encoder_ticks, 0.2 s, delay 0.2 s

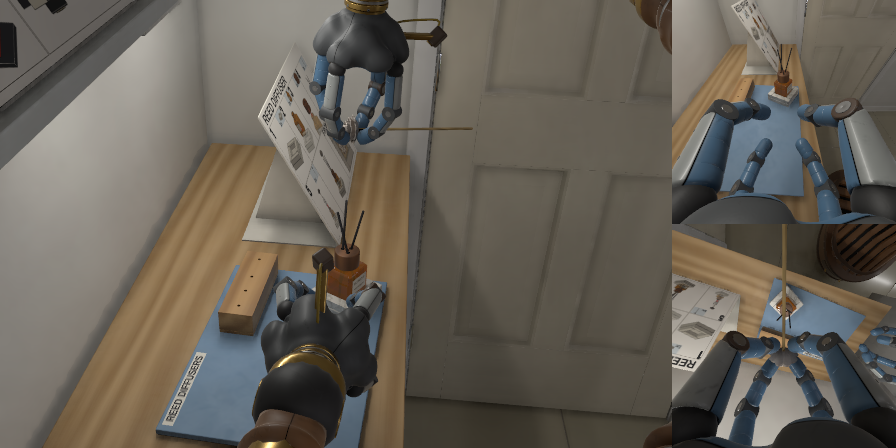R joints 69 96 -80 124 97 -91 -20, 566 -319 336, 7 1 -100, 25 97 3, 25, tips 0 -21 177, 21 0 177, 0 23 177, -24 0 177. L joints 59 74 -118 132 -130 16 -36, 503 -60 186, 21 -89 -41, -62 -44 65, 60, tips 0 40 179, 40 0 179, 0 -40 179, -40 0 179. Torso joints 400. Camera 269 619 787, 27 -80 -53, -94 -33 2
2833,3140,1132,3462,3153,1008,1823,25,0,-21,177,21,0,177,0,23,177,-24,0,177,2716,2886,710,3549,574,2230,1643,60,0,40,179,40,0,179,0,-40,179,-40,0,179,400

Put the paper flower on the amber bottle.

2858,3131,1140,3483,3140,1036,1814,23,0,-22,177,20,0,177,0,23,177,-24,0,177,2716,2886,710,3549,574,2230,1642,60,0,40,179,39,0,179,-1,-40,179,-40,0,179,400
